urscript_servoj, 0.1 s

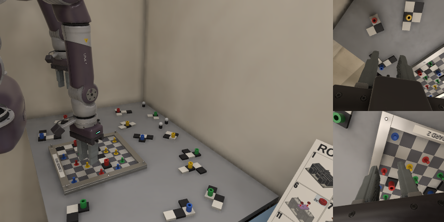R joints -23 18 57 103 0 2 -4, 299 -86 86, 0 0 -100, -46 89 0, 34. L joints 30 20 20 118 0 21 4, 333 349 202, 0 0 -100, 57 -82 0, 36. Torso joints 816. Base. Camera 132 -739 533, 53 75 -39, 83 -55 7
servoj([-0.4033, 0.3131, 0.9883, 1.7949, -0.0034, 0.0425, -0.0689]) # right
rq_move(162) # right
servoj([0.5302, 0.3524, 0.3550, 2.0655, 0.0061, 0.3652, 0.0762]) # left
rq_move(157) # left
set_torso([0.816])
set_base([0.000, 0.000, 0.0000])

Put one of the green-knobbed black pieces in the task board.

servoj([-0.2991, 0.2442, 1.0410, 1.8578, -0.0786, -0.0028, -0.2463]) # right
servoj([0.5297, 0.3497, 0.3456, 2.0723, 0.0038, 0.3697, 0.0789]) # left
set_torso([0.814])
set_base([0.000, 0.000, 0.0002])
